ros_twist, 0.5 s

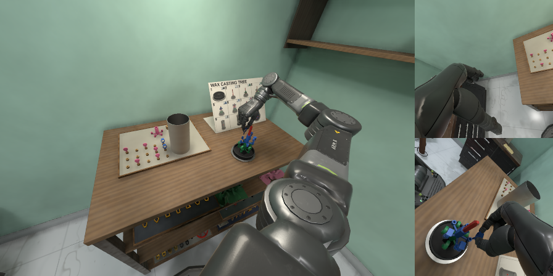R 299 -617 152, 0 2 -100, 33 94 2, 3, tips 15 33 124, 16 57 125, 7 45 63, -10 43 56, -22 42 51. L 367 50 510, 0 1 -100, -100 0 0, 96, tips 15 12 123, 21 -106 124, 4 -106 125, -13 -107 122, -28 -104 102. Head -49 37. Camera 96 -68 530, 48 -60 -64, -75 -66 6

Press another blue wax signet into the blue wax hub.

right_twist: {linear: {x: 0.001, y: -0.001, z: -0.009}, angular: {x: 0.00, y: 0.00, z: 0.00}}
right_gripper: {position: 0.000}
right_thumb: {thumb_x: 0.002, thumb_y: 0.002, thumb_z: -0.001}
right_index: {index_x: 0.000, index_y: 0.000, index_z: 0.000}
right_middle: {middle_x: 0.000, middle_y: 0.000, middle_z: 0.000}
right_ring: {ring_x: 0.000, ring_y: 0.000, ring_z: 0.000}
right_little: {little_x: 0.000, little_y: 0.000, little_z: 0.000}
left_twist: {linear: {x: 0.000, y: 0.000, z: 0.000}, angular: {x: 0.00, y: 0.00, z: 0.00}}
left_gripper: {position: 0.096}
left_thumb: {thumb_x: 0.000, thumb_y: 0.000, thumb_z: 0.000}
left_index: {index_x: 0.000, index_y: 0.000, index_z: 0.000}
left_middle: {middle_x: 0.000, middle_y: 0.000, middle_z: 0.000}
left_ring: {ring_x: 0.000, ring_y: 0.000, ring_z: 0.000}
left_little: {little_x: 0.000, little_y: 0.000, little_z: 0.000}
head: {pan: 0.00, tilt: 0.00}
